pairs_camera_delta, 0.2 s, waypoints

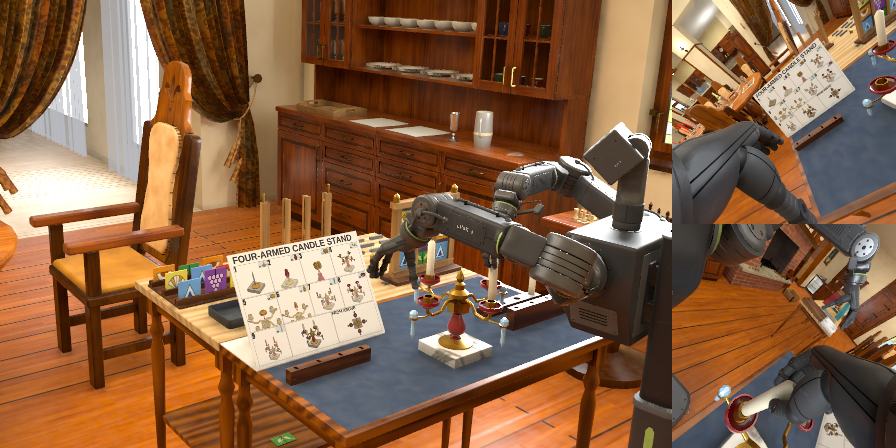R 391 96 1924, -3 96 29, -60 21 -77, 14, tips 13 27 104, 20 53 105, 5 54 105, -9 35 48, -18 35 43. L 131 118 1680, -2 96 28, 71 22 -67, 81, tips 13 10 103, 18 -89 104, 3 -90 105, -11 -90 102, -24 -88 86. Base. Camera 918, 3 -96 -28

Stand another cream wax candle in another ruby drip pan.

R: position x=+0 y=+8 z=+1 grip=-14 thumb thumb_x=+1 thumb_y=+6 thumb_z=-2 index index_x=-1 index_y=-3 index_z=-1 middle middle_x=+0 middle_y=-3 middle_z=-1 ring ring_x=+0 ring_y=+0 ring_z=+0 little little_x=+0 little_y=+0 little_z=+0 | L: position x=+0 y=+0 z=+0 | base forward=+0 left=+0 turn_left=+0.0
